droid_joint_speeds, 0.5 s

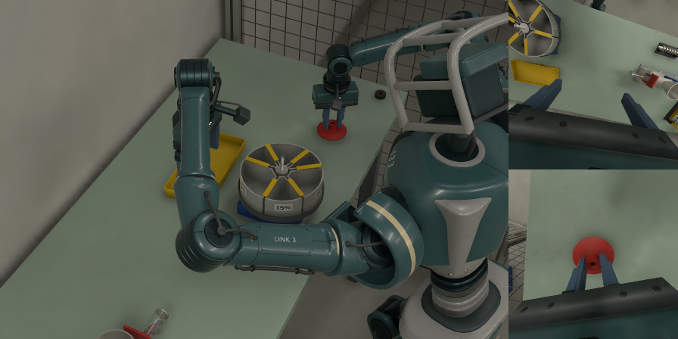R joints 95 47 -111 93 92 -72 83, 491 -258 37, 0 -1 -100, 61 79 -1, 25. L joints 131 58 -100 99 -64 110 -116, 401 299 347, 0 0 -100, -33 94 0, 110. Torso joints 400. Base. Camera -398 1015 1390, 48 -52 -71, -73 -68 1

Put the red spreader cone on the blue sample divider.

[0.32, -0.17, 0.18, 0.19, 0.25, -0.34, 0.08, 1.00, 0.00, 0.00, 0.00, 0.00, 0.00, 0.00, 0.00, 0.00, 0.001, 0.000, 0.000, 0.000]
